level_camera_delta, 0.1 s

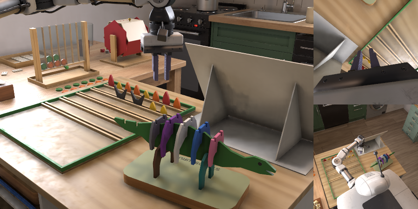R 14 302 979, 0 100 -1, -97 -1 -23, 21. Base. Camera 487, 0 37 93, 100 0 0

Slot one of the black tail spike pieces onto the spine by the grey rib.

R477513550501484500500 B500500500
